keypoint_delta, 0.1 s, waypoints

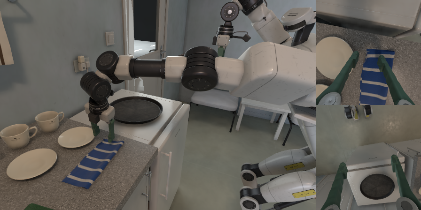R 297 232 856, 0 100 0, -41 0 -91, 124. L -204 455 618, -6 96 27, 92 16 -36, 55. Camera 1412, 2 45 89, 100 -4 0

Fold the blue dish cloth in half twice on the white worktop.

R500500500 L504465485475509457509497518
